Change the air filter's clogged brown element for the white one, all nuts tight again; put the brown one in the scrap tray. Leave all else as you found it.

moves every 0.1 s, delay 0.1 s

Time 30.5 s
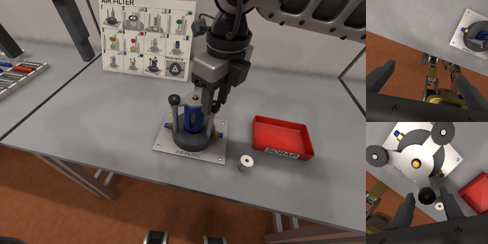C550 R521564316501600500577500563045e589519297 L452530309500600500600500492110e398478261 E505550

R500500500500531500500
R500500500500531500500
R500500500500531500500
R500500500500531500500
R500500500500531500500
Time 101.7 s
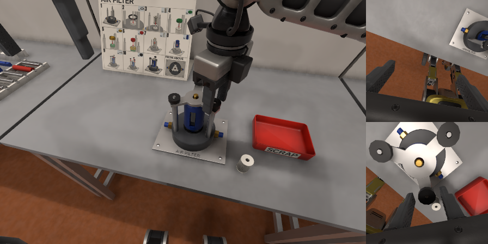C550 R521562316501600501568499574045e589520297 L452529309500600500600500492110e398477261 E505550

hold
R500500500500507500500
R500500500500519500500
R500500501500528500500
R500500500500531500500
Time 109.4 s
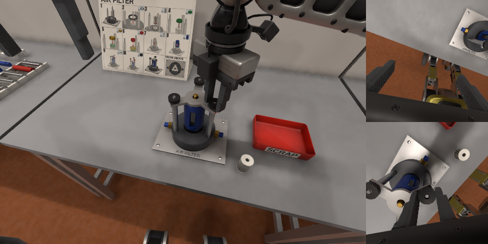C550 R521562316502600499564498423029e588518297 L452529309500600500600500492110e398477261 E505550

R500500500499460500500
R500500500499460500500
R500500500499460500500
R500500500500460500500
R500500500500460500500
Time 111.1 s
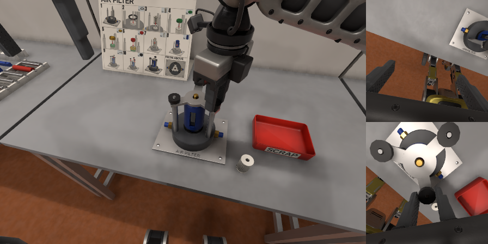C550 R521562316501600501567498574029e588523298 L452529309500600500600500492110e398477261 E505550

R500498500e501493499
hold
R500500500
hold
hold
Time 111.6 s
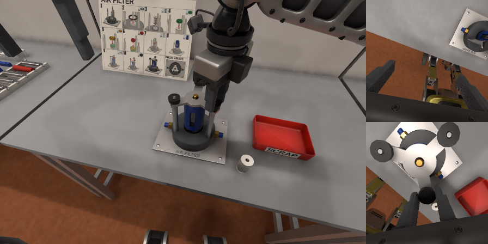C550 R521562316501600501567498574029e589521297 L452529309500600500600500492110e398477261 E505550

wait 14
R500500500500500500516
hold
hold
hold
hold
hold
hold
hold
hold
hold
hold
R500500500500500500496
hold
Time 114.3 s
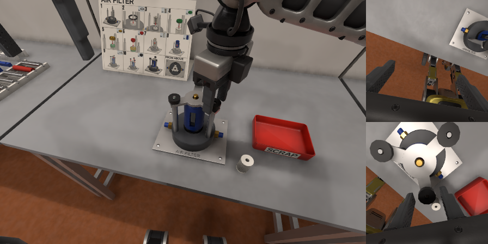C550 R521562316501600501567498574045e589521297 L452529309500600500600500492110e398477261 E505550

R500500500500500500496
R500500500500500500496
R500500500500500500496
R500500500500500500496
R500500500500500500496
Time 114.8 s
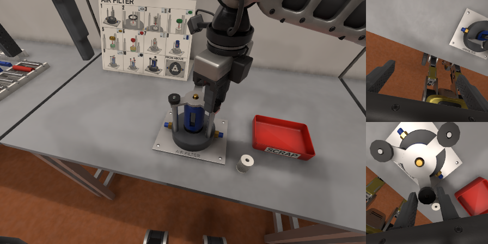C550 R521562316501600501567498574033e589521297 L452529309500600500600500492110e398477261 E505550

R500500500500500500496
R500500500500500500496
hold
R500500500500500500496
hold
hold
hold
R500500500500500500506
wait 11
R500500500500500500516
hold
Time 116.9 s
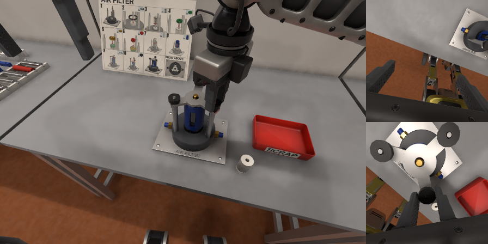C550 R521562316501600501567498574029e589521297 L452529309500600500600500492110e398477261 E505550

hold
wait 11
R500500500500503500500
R500500500500514500500
R500500500500525500500
R500500500500530500500
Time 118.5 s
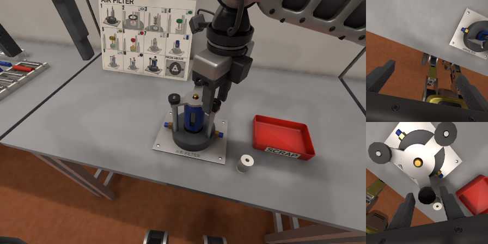C550 R521562316501600501574498568045e589521297 L452529309500600500600500492110e398477261 E505550

R500500500501531501500
R500500500501531501500
R500500500500531500500
R500500500500531500500
R500500500500531500500
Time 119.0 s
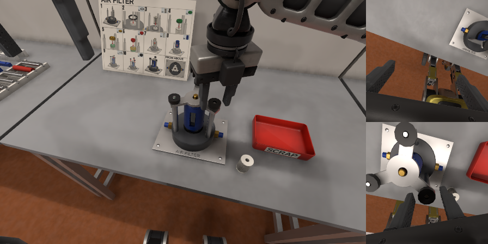C550 R521562316501600501599499517045e589520297 L452529309500600500600500492110e398477261 E505550

R500500500500532501500
R500500500501531501500
R500500500501531500500
R500500500500531500500
R500500500500531501500
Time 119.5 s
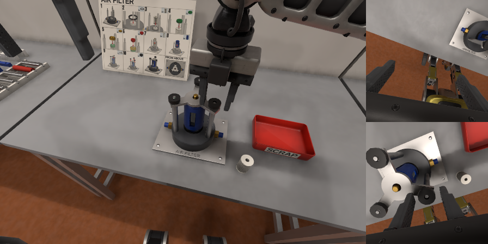C550 R521562316501600502592500460045e589519297 L452529309500600500600500492110e398477261 E505550

R500500500500531501500
R500500500500531500500
R500500500500531500500
R500500500501531500500
R501500500501531500500
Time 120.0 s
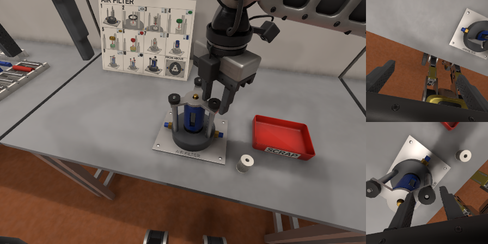C550 R521562316501600501554500416045e589518297 L452529309500600500600500492110e398477261 E505550

R500500500500531501500
R500500500500531501500
R500500500500531500500
R500500500500531500500
R499500500501531501500
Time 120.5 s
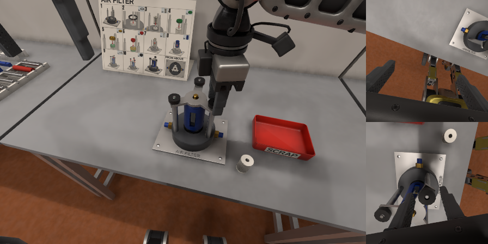C550 R521562316501600501499501400045e589516296 L452529309500600500600500492110e398477261 E505550

R500500500501531501500
R500500500500531500500
R500500500500531500500
R500499500500528500500
R500499500500517500500
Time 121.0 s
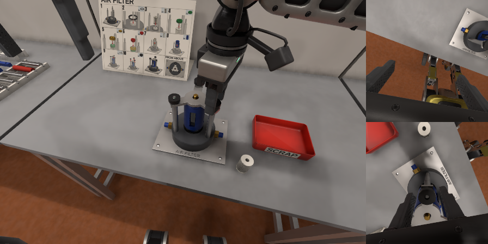C550 R521562316501600501445501417045e589515296 L452529309500600500600500492110e398477261 E505550

hold
hold
hold
hold
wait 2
R500501500500500500496
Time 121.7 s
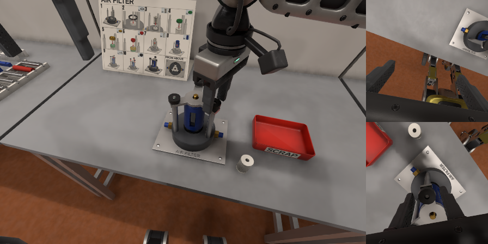C550 R521562316501600501433501426045e589514296 L452529309500600500600500492110e398477261 E505550

hold
R500500500500500500496
hold
R500500500500500500496
hold
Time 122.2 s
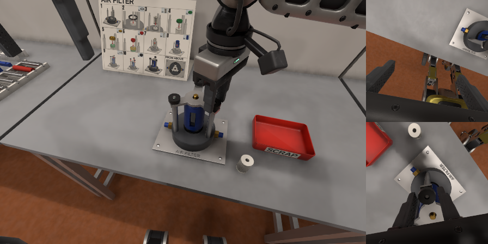C550 R521562316501600501433501426037e589515296 L452529309500600500600500492110e398477261 E505550

R500500500500500500496
hold
R500500500500500500496
hold
R500500500500500500496
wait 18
R500500500500499500500
R500500500500493500500
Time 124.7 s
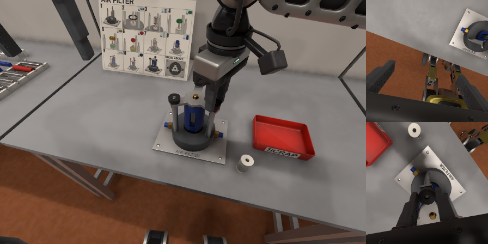C550 R521562316501600501433501426029e589515296 L452529309500600500600500492110e398477261 E505550

R500500500500487500500
R500500500500485500500
R500500500500485500500
R500500500500484500500
R500500500500484500500
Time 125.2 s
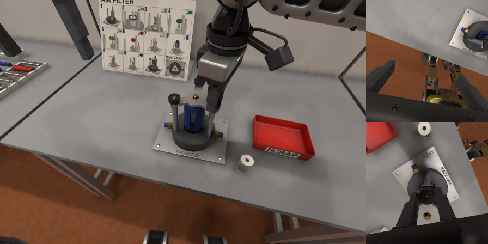C550 R521562316501600501452501412029e589515296 L452529309500600500600500492110e398477261 E505550

R500500500500485500500
R500500500500485500500
R500500500500484500500
R500500500500484499500
R500500500500485499500
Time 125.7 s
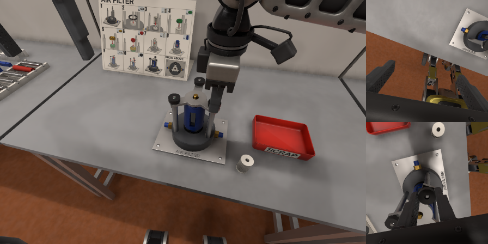C550 R521562316501600501480501402029e589517296 L452529309500600500600500492110e398477261 E505550

R500500500500485500500
R500500500500484500500
R500500500499484500500
R500500500499485500500
R500500500500485500500
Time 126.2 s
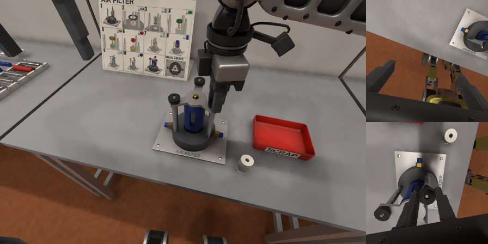C550 R521562316501600501509501400029e589518297 L452529309500600500600500492110e398477261 E505550

R500500500500485500500
R500500500500486499500
R500500500500491499500
hold
hold
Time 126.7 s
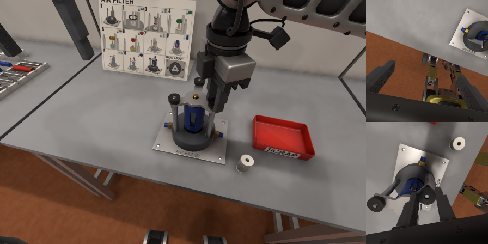C550 R521562316501600501531501405029e589518297 L452529309500600500600500492110e398477261 E505550

R500500500500497500500
R500500500499484500500
R500500500499470500500
R500500500500463500500
R500500500500462499500
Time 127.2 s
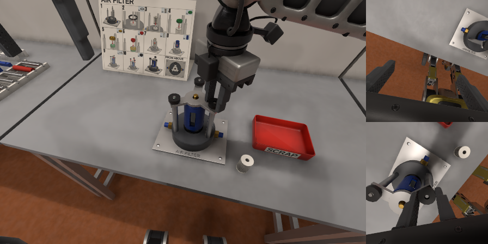C550 R521562316501600501558501418029e589519297 L452529309500600500600500492110e398477261 E505550

R500500500499463499500
R500500500499463499500
R500500500499463499500
R500500500500462499500
R500500500500462499500
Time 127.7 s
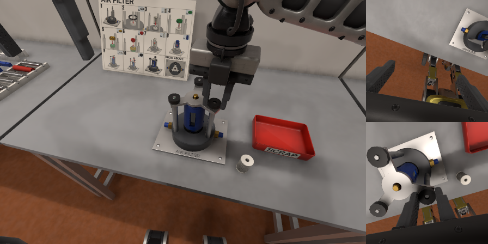C550 R521562316501600501597499474029e589521297 L452529309500600500600500492110e398477261 E505550

R500500500499463499500
R500500500499463499500
R500500500500462500500
R500500500500462500500
R500500500499463499500
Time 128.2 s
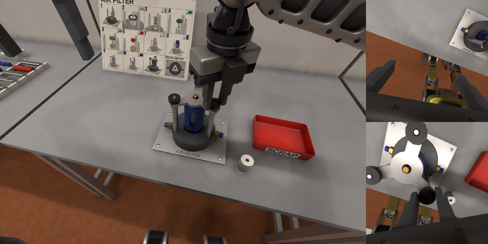C550 R521562316501600501593499536029e588523298 L452529309500600500600500492110e398477261 E505550

R500500500499467499500
R500500500500480500500
hold
R500500500500499500500
hold
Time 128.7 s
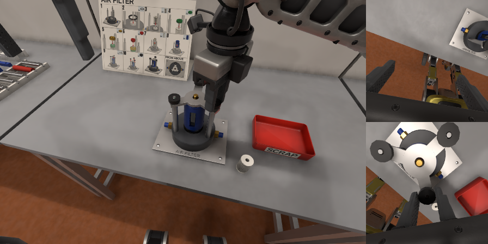C550 R521562316501600501567498574029e588524298 L452529309500600500600500492110e398477261 E505550

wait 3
R500499500e501495499
hold
R500499500e501493499
R500499500
hold
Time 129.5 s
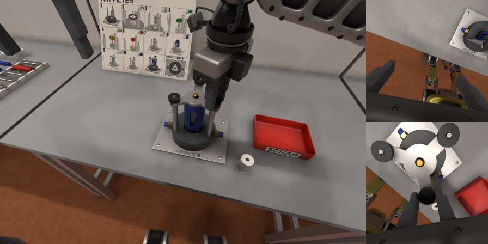C550 R521561316501600501567498574029e588521298 L452529309500600500600500492110e398477261 E505550

R500499500
Re501496499
hold
R500499500
R500499501
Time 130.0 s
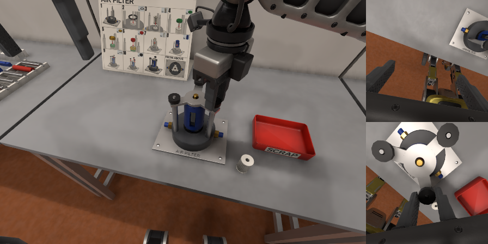C550 R521561316501600501567498574029e588520297 L452529309500600500600500492110e398477261 E505550

hold
hold
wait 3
R500499500500500500490
R500495500
R499491500
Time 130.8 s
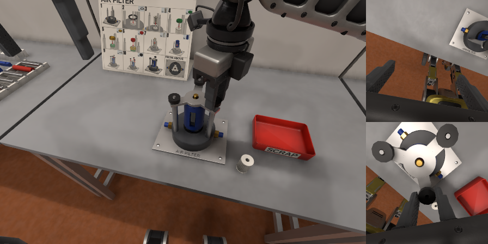C550 R521561316501600501567499574029e588520297 L452529309500600500600500492110e398477261 E505550

R499487500e499486498
R501484499e501480496
R506483495500504500500
R513486490500509500500
R521497484500513500500
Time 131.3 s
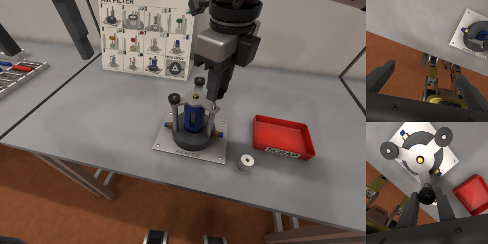C550 R521553315501600501569498572029e589513296 L452529309500600500600500492110e398477261 E505550

R528507480500516500500
R531513478499517501500
R532513477499517501500e533505477
R530514478499517500500
R528515478500518500500
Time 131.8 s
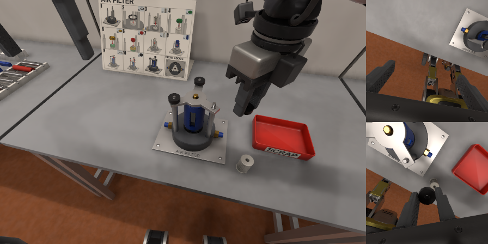C550 R536556305500600501587499550029e604515287 L452529309500600500600500492110e398477261 E505550

R529516479500518500500
R531517479499517500500
R530519480499517500500
R527521481500517500500
R524525483500517500500
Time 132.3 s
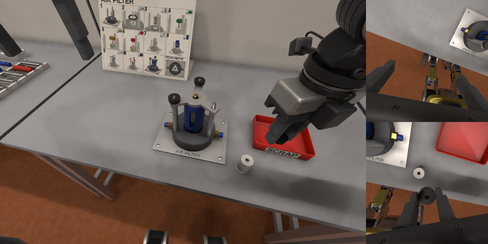C550 R550564295500600500598500522029e620521271 L452529309500600500600500492110e398477261 E505550

R522529486499517500500
R517533489499517500500
R511535492500517500500
R507536495500514500500
R504535497500510500500
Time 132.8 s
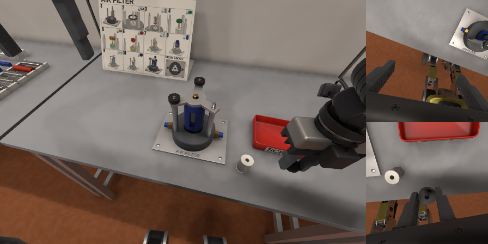C550 R562582287500600500599500487029e628528257 L452529309500600500600500492110e398477261 E505550

R502533498
R501530500
R501524501
R501518500
R500510500
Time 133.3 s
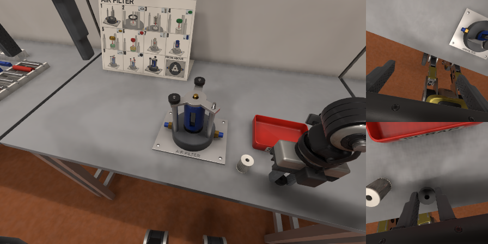C550 R563599286500600500598500478029e628535255 L452529309500600500600500492110e398477261 E505550

R500503500
R500500500500501500500
hold
R500500500500500500500
hold
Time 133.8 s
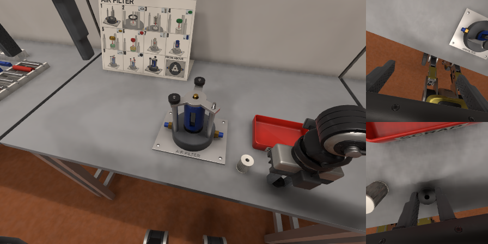C550 R563601286500600500597500477029e628536255 L452529309500600500600500492110e398477261 E505550

R500501500
R500502500
R500502500
R500502500
R500502500
R500502500
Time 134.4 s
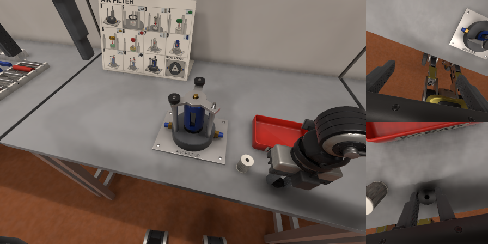C550 R563602286500600500597500478029e628536255 L452529309500600500600500492110e398477261 E505550

R500503501
R500503501
R500502500
R499502500
R499503500
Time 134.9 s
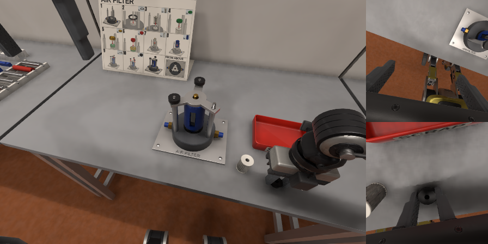C550 R563604286500600500597500478029e628537256 L452529309500600500600500492110e398477261 E505550

R500500500
hold
hold
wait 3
R500500500500500500515
hold
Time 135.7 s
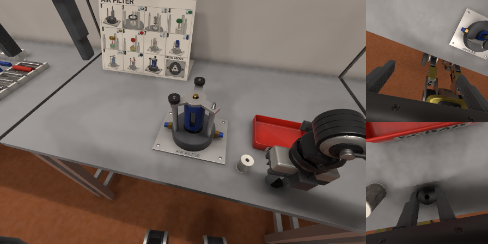C550 R563604286500600500597500478029e628537256 L452529309500600500600500492110e398477261 E505550

hold
hold
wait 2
R500496499
R500492499
R500487500
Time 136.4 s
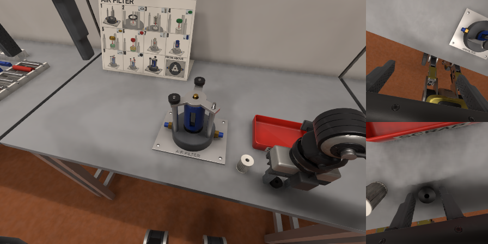C550 R563602286500600500597500478044e628537255 L452529309500600500600500492110e398477261 E505550

R500482500
R499476501
R500471502
R500466502
R500461501
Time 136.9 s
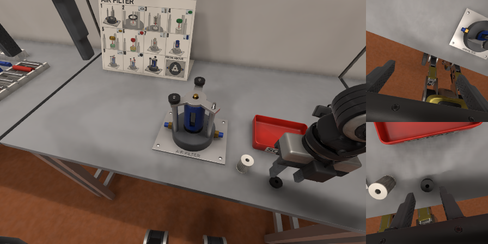C550 R563592286500600500597500478044e628533255 L452529309500600500600500492110e398477261 E505550

R499456500
R497453501
R493454503e493480514
R487457506
R479461511
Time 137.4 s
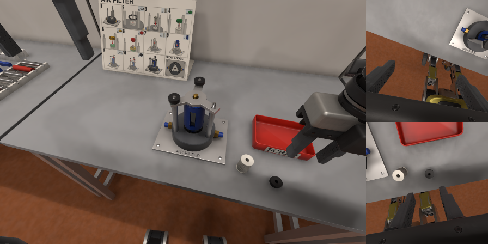C550 R561566287500600500598500478044e627524258 L452529309500600500600500492110e398477261 E505550

R472467516
R467474519
R463481520
R460490522e465485536
R458497524
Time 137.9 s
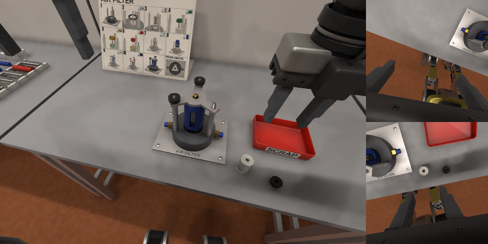C550 R544551296500600500598500478044e614515277 L452529309500600500600500492110e398477261 E505550

R458499524
R459500523
R458500524
R457500525
R457500524
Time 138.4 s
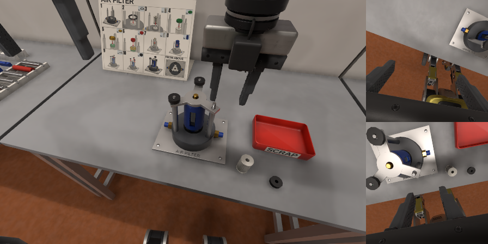C550 R522550309500600499597500478044e593511293 L452529309500600500600500492110e398477261 E505550

R458501523
R460503520e460495511
R464506517
R474513512
R484521508
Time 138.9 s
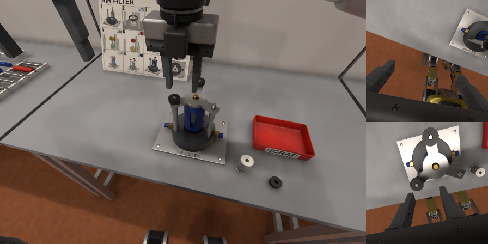C550 R501553319500600499597500478044e571509301 L452530309500600500600500492110e398477261 E505550

R493523504
R498521502
R500516501
R501510501
R501505500
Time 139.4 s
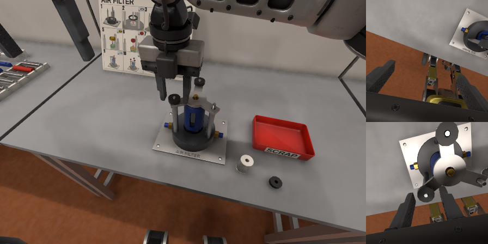C550 R498563321500600500597500478044e567514302 L452530309500600500600500492110e398477261 E505550

hold
hold
R498499501500500500493
R497499501
hold
hold
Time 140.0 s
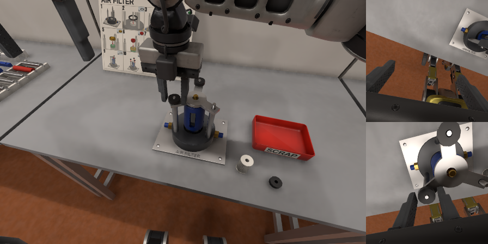C550 R497563321500600500597500478037e567515302 L452530309500600500600500492110e398477261 E505550

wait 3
R500500500500500500496
hold
R500500500500500500496
hold
R499500500500500500496
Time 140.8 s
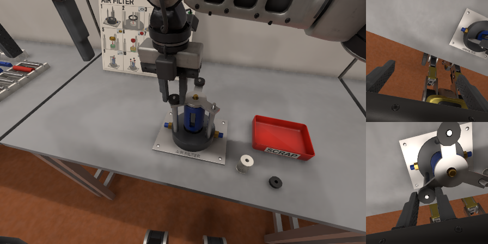C550 R497563321500600500597500478030e567515302 L452530309500600500600500492110e398477261 E505550

hold
R499500500500500500496
R500500500
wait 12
R500500500500497500500
R500500500500491500500
R500500500500486500500
R500500500500484500500
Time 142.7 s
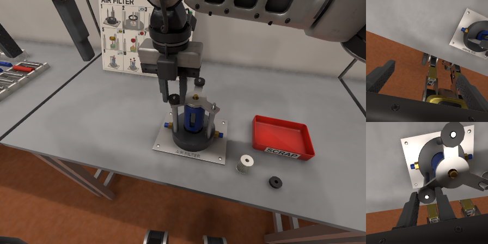C550 R497563321500600500599500486029e567515302 L452530309500600500600500492110e398477261 E505550

R500500500500484500500
R499500500500484500500
R499500500500484500500
R499500500500484500500
R500500500500485500500
